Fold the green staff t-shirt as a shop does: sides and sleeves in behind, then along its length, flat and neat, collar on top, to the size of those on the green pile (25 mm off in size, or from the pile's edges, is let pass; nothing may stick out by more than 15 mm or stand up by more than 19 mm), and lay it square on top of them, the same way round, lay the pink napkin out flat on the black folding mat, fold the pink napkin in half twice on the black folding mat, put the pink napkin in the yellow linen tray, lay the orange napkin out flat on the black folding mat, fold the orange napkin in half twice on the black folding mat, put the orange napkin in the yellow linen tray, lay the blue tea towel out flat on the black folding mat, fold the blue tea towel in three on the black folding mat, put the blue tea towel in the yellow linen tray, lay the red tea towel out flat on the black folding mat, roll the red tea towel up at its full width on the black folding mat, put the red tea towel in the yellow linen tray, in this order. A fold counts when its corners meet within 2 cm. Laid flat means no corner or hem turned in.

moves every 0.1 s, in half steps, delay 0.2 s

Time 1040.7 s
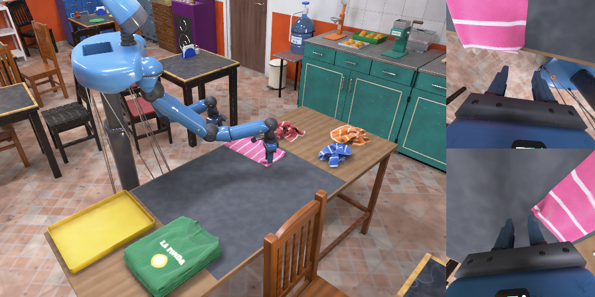C534 R555776630500600500482500598030e475724626 L482772703513599511425517436050e402746715

hold
L498498498
hold
L500500500
hold
R492492498502496496507 L508502500498500502515
R478482496504486486500 L522504500494500508500
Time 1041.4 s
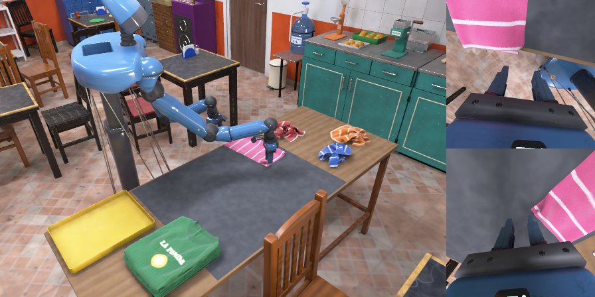C534 R555776630500600500482500598030e475724626 L482772703513599511425517436050e402746715

R458472489504480480513 L540508503492500510529
R442460487506478478500 L560514503490500510500
R440458487506476478507 L566518499490500512521
R452466491504476478500 L562522497490500512500
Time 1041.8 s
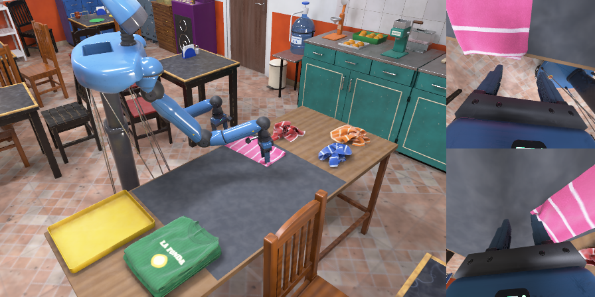C534 R548771629511599503472500596043e467732625 L489774703508600506424510436079e408743715

R470480496504482484500 L554528495492500508500
R488492496 L544536493
L532542491
L524544490
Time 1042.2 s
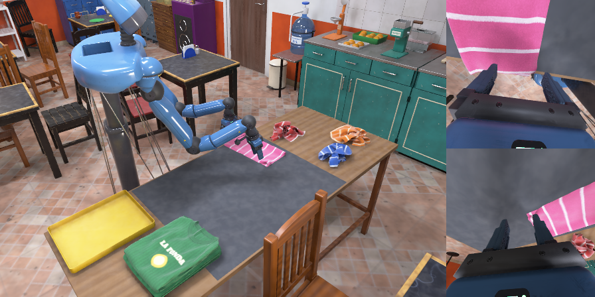C534 R539764627524597510458502591050e453741622 L502780702500600500424499435094e423735715

L514536494
L502524502
L494512508
L490504510
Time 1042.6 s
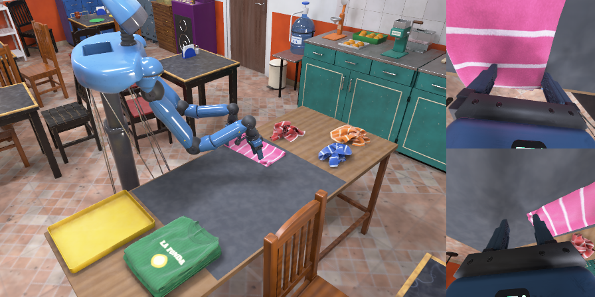C534 R540764627524597510458501591050e453741622 L506789701500600500424500435094e427731714

L490500510
L490500512
L490500512
L492500510
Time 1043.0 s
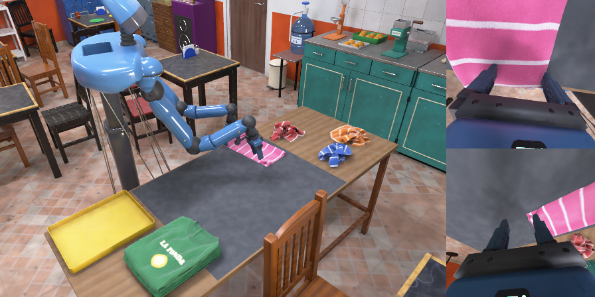C534 R539764627524597510458501591050e453741622 L504790703500600499424500436094e425733715

L494502506
L496506504
L498506502
L498502500
